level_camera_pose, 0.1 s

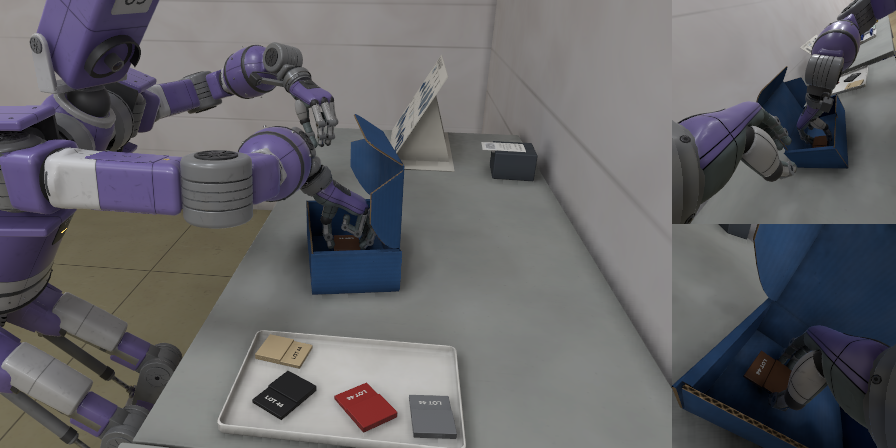R 26 495 1006, 1 100 0, 100 -1 8, 47, tips 15 15 124, 24 78 126, 6 77 125, -10 43 56. L -35 335 1171, 20 94 -28, -55 34 76, 26, tips 15 -26 124, 24 -67 125, 6 -67 125, -10 -40 66. Base. Camera 1300, 0 41 91, 100 -1 0
R506624502501600500600499508047t500500500i500500500m500500500r500500500 L491584543520594472445534576026t500500500i500500500m500500500r500500500 B500500500

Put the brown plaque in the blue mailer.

R506626502501600500600499508032t500512498i499494499m500494498 Lt501501500
